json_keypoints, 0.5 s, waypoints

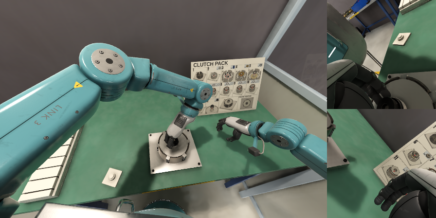R 445 -246 67, 10 6 -99, 85 52 12, 40, tips 15 19 124, 23 74 125, 7 74 125. L 375 -11 101, 0 0 -100, 85 -52 0, 30, tips 15 -23 124, 24 -67 126, 6 -68 126. Base. Camera 136 8 545, 67 7 -74, 10 -100 0
{"right": {"points": [432.9, -252.9, 186.7, 419.4, -261.7, 64.0, 470.6, -230.5, 71.0], "thumb": [15.1, 19.1, 124.2], "index": [23.3, 74.4, 125.2], "middle": [6.5, 74.5, 125.1]}, "left": {"points": [375.0, -11.9, 221.0, 396.0, -24.4, 100.9, 353.4, 1.5, 101.1], "thumb": [14.8, -22.8, 124.4], "index": [23.9, -67.0, 125.6], "middle": [6.3, -68.2, 126.0]}, "base": [0.0, 0.0, 0.000]}

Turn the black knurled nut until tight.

{"right": {"points": [433.0, -253.0, 186.7, 419.5, -261.7, 64.0, 470.5, -230.6, 70.9], "thumb": [15.2, 19.1, 124.2], "index": [23.3, 74.6, 125.2], "middle": [6.5, 74.8, 125.1]}, "left": {"points": [374.0, -11.9, 220.0, 403.7, -6.4, 100.0, 343.9, -16.6, 100.0], "thumb": [14.7, -19.3, 124.4], "index": [23.4, -75.1, 125.7], "middle": [6.3, -74.7, 126.0]}}
